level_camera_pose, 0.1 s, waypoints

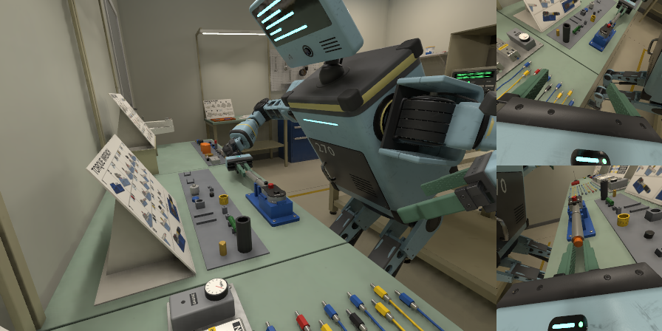R -24 318 962, 33 23 -92, -94 0 -34, 16. L 253 173 352, -57 58 59, 72 0 69, 110. Base. Camera 368, -2 28 96, 100 6 0
R494579491533523408406500466016 L563543338443558559572500569110 B500500500

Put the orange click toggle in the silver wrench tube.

R494579490533523408406500466013 L563543338443557559572500569110
